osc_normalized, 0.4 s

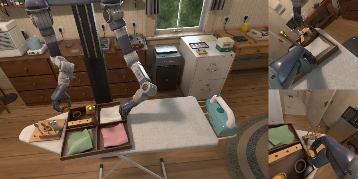R 427 -120 980, 20 17 -97, 67 -74 0, 35, tips 15 21 124, 24 71 125, 7 72 125, -10 43 56, -22 41 51. L 446 233 906, 0 -14 -99, 1 99 -14, 1, tips 15 -40 125, 22 -55 126, 3 -55 126, -13 -54 122, -28 -51 108. Base. Camera 1123 263 1649, -77 3 -64, 8 100 -5

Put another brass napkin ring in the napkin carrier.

[-0.097, 0.404, 0.052, -0.006, -0.003, 0.146, 0.59, 0.000, 0.000, 0.000, 0.000, 0.000, 0.000, 0.000, 0.000, 0.000, 0.000, 0.000, 0.000, 0.000, 0.000, 0.000, 0.000, 0.000, 0.000, 0.000, 0.000, 0.000, 1.00, 0.000, 0.000, 0.000, 0.000, 0.000, 0.000, 0.000, 0.000, 0.000, 0.000, 0.000, 0.000, 0.000, 0.000, 0.000, 0.000, 0.000, 0.000]
